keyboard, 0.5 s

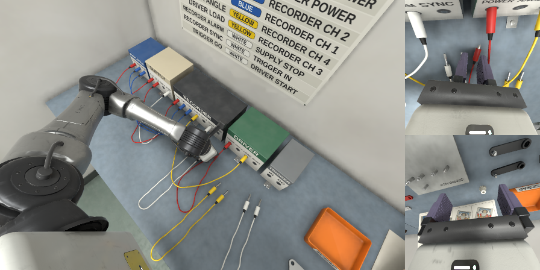R 437 554 -280, 0 100 0, -64 0 76, 94. L 29 636 270, 32 93 20, 53 1 -85, 22. Base. Head 50 62. Camera 1511, 0 88 47, 100 0 0

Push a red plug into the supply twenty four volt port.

L> d4 f19 s4
